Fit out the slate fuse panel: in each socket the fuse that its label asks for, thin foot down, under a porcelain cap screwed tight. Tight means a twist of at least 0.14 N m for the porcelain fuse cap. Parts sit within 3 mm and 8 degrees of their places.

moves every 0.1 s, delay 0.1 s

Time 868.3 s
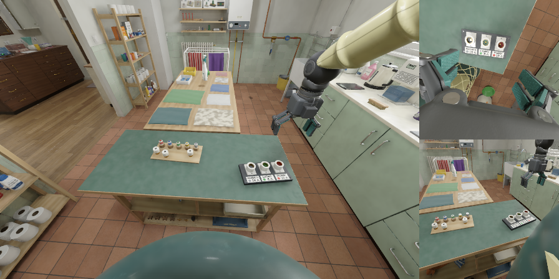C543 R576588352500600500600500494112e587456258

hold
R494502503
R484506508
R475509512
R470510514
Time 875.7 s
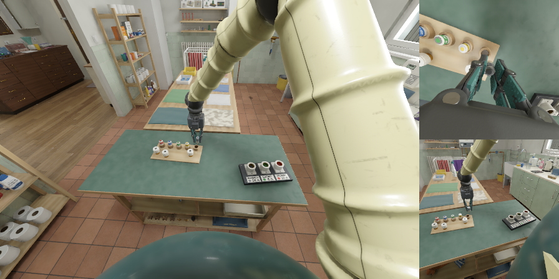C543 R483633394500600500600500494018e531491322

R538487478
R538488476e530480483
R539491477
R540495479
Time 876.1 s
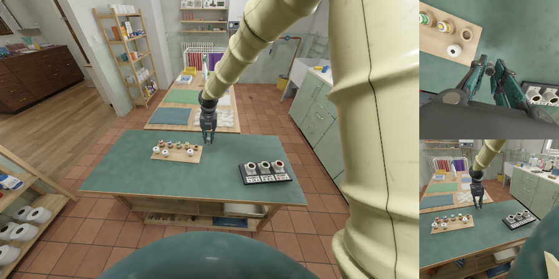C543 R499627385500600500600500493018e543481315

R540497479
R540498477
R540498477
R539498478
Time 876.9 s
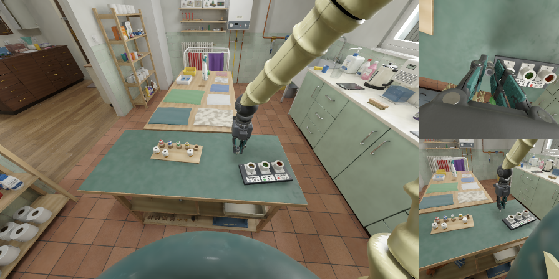C543 R536625365500600500600500493018e567471300

R530505484
R524505487
R517509491
R512511494
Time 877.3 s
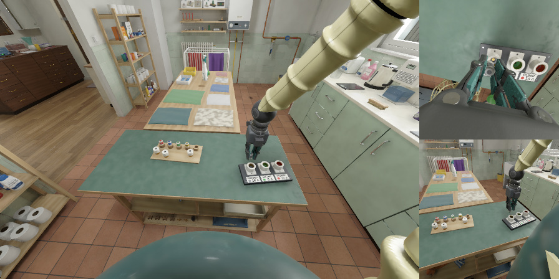C543 R549627358500600500600500493018e575470297

R505508497
hold
hold
hold
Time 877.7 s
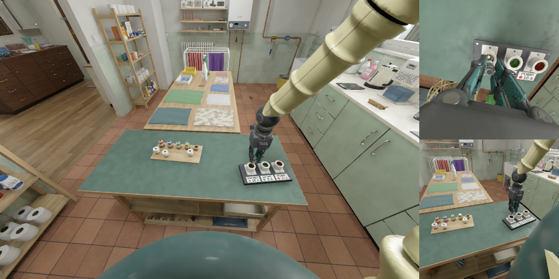C543 R552631357500600500600500493018e575470298

R500505500
R499511500
R499514500
R499516500
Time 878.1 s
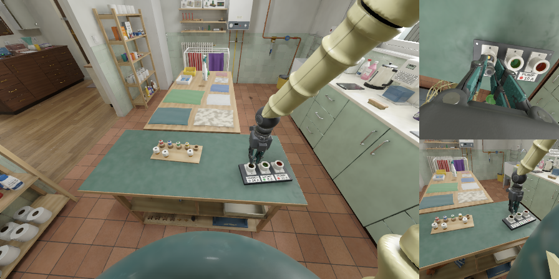C543 R552633357500600500600500493018e574472300

R499515499
R499512499
R500507499
hold
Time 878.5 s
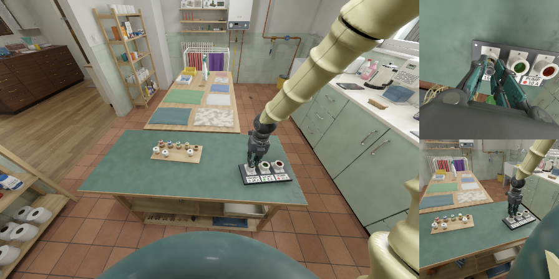C543 R552639356500600500600500493018e572475305

hold
hold
R500501500
R500503501
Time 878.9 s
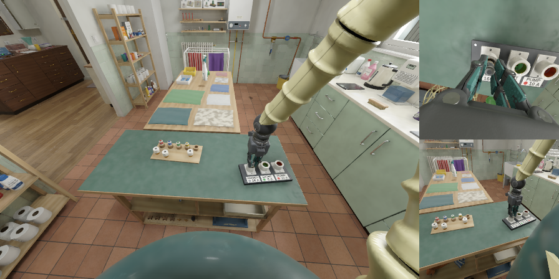C543 R552640356500600500600500493018e572475306

R500504501
R499505500
R499505500
R500504500
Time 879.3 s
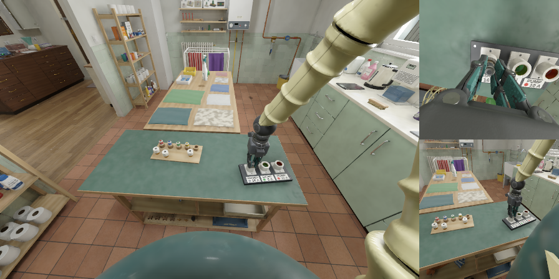C543 R552642357500600500600500493018e571476307

hold
hold
hold
hold
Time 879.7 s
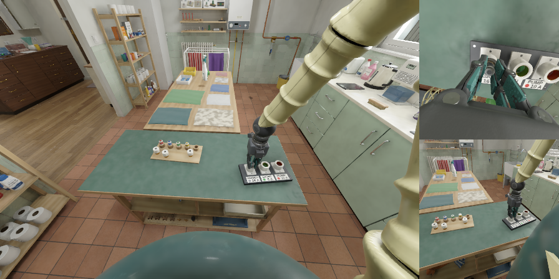C543 R552643357500600500600500493018e571477308

R499500500501500500520
hold
hold
hold
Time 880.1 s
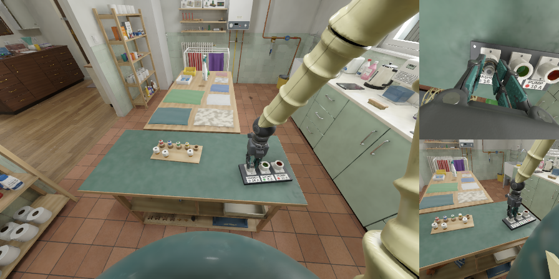C543 R552643357500600500600500493036e570477308

hold
hold
R500490499
R500479499e512490483
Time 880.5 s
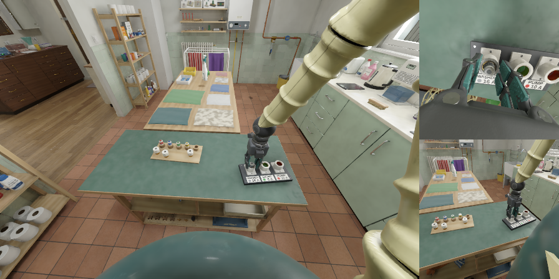C543 R552643357500600500600500493038e571477308

R497474500e512488480
R493475504e505490483
R480480510e494494492
R468486514e485498501
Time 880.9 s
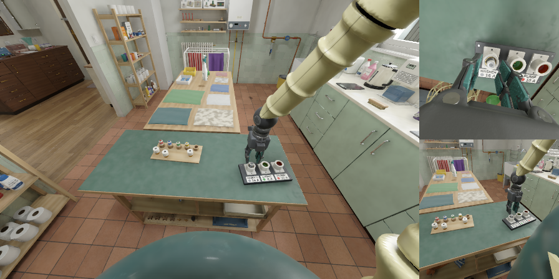C543 R550632358500600501600500493038e574472300

R460490517e477501507
R456492518
R454493517
R455495516
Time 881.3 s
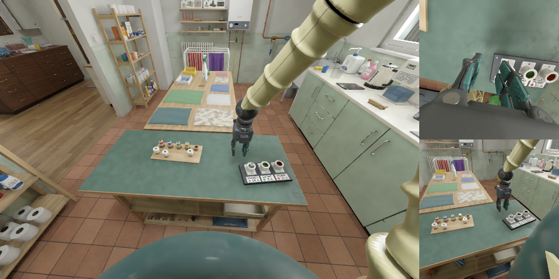C543 R532627365501600500600499493038e564472302

R457497516
R457498517
R456500519
R455502520
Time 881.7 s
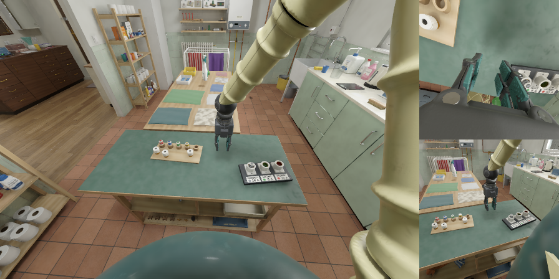C543 R512626373501600500600499493038e551474306

R457503520e478515515
R457502519e479515515
R457502519e475515513
R456502519
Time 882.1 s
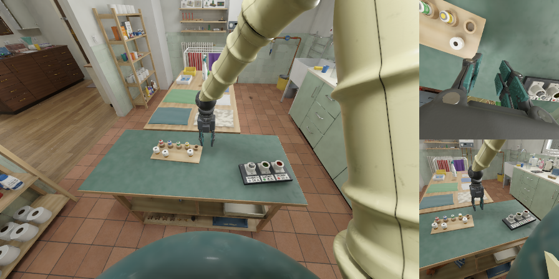C543 R493627382501600500600499493038e540480313

R455503519
R456503519
R457505518
R458506516e482522515
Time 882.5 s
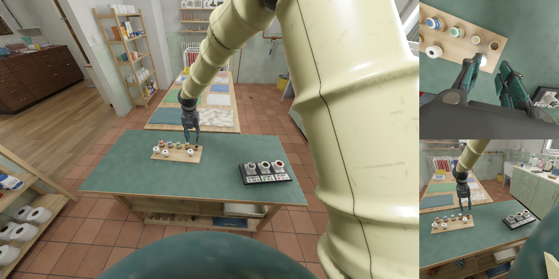C543 R473628390501600500600499493038e527488318

R459507516e494526522
R463508517e498528523
R470512514e496527521
R475516511e498526519
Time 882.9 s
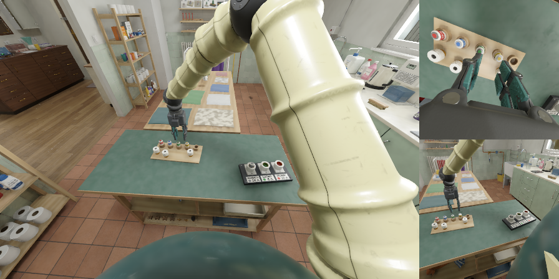C543 R456632397501600500600499493038e521499326

R485517506e500521515
R495518503e503516512
R499511501
hold
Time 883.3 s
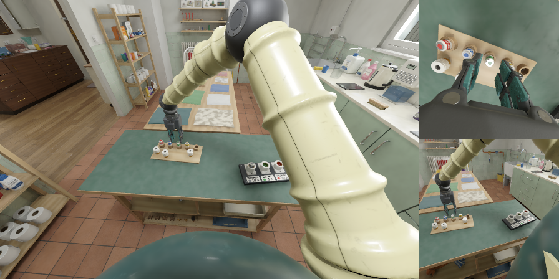C543 R450639400500600500600499493038e521509334

hold
hold
R500505500
R500511501
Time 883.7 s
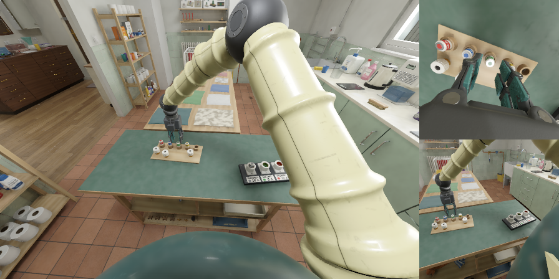C543 R450640400500600500600500493038e521510334

R500515501
R500515501
R501513500e503510507
R501510500e506509507
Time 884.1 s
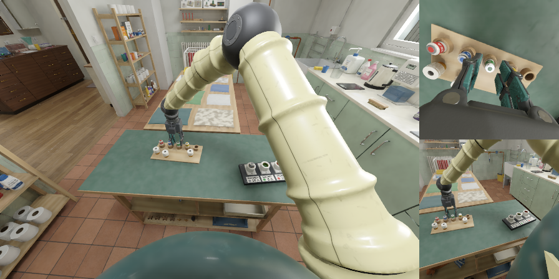C543 R450646400500600500600500493038e520513336

R500506500
hold
hold
hold
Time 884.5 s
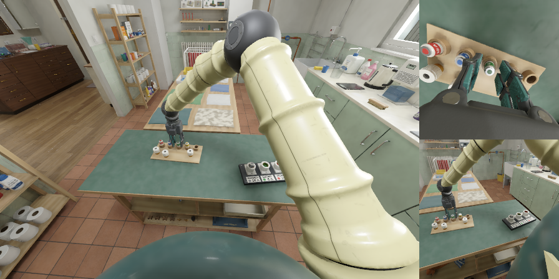C543 R450648400500600500600500493038e521516338

R501500500500500500475
hold
hold
hold
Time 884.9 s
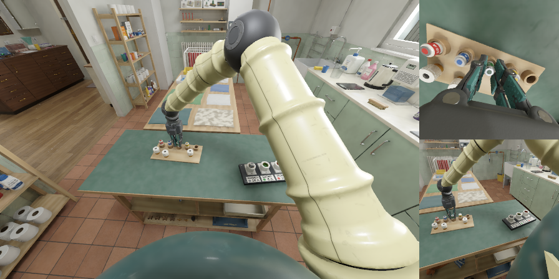C543 R451648401500600500600500493019e521516338

hold
R500500499500500500492
hold
hold
R500490500
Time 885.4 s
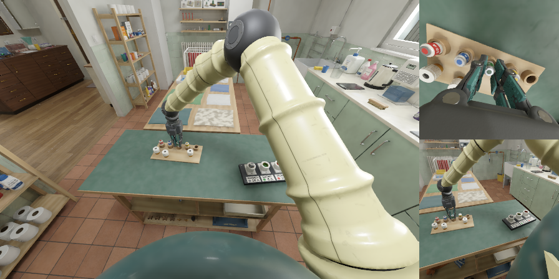C543 R451648400500600501600500493018e521515337

R501480500
R502473500
R504472499
R514473496
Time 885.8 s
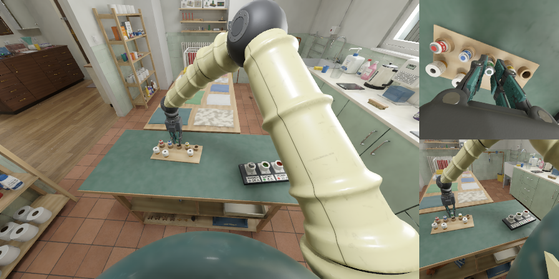C543 R451641400500600501600500493018e522511335

R525476492e526479492
R534479488e532477491
R539483485
R541488484499500500500
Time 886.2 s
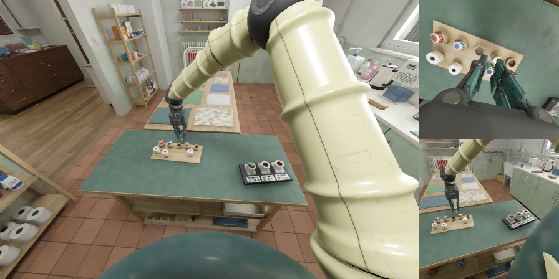C543 R461630397500600501600500493018e532501331

R543492485
R544494485
R545494485e534484488
R546493484e536485488
